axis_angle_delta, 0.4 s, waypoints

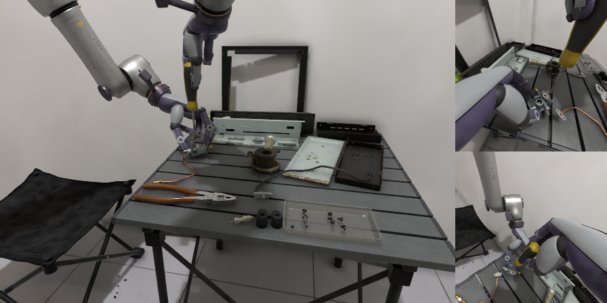R 572 23 193, -1 17 -99, 56 82 14, 14, tips 13 37 136, 24 70 138, 6 64 138, -11 28 71. L 602 62 23, -30 -55 -78, -88 48 0, 31, tips 17 -29 136, 24 -73 137, 6 -79 137, -11 -28 70. Camera 145 -487 320, 66 63 -40, 69 -72 -1

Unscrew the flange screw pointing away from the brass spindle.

right position: -0.2 0.0 0.1; rotation: 0.07 0.06 -1.00 19.1; gripper: 0.0; thumb: 0.4 1.9 -0.6; index: -0.1 -1.9 -0.7; middle: 0.0 -0.4 -0.1; ring: 0.0 0.0 0.0
left position: -0.2 -0.1 -0.5; rotation: 0.83 0.04 -0.55 0.2; gripper: 1.5; thumb: -0.5 -2.0 -0.6; index: 0.1 0.4 -0.1; middle: -0.1 1.7 -0.6; ring: 0.0 0.0 0.0
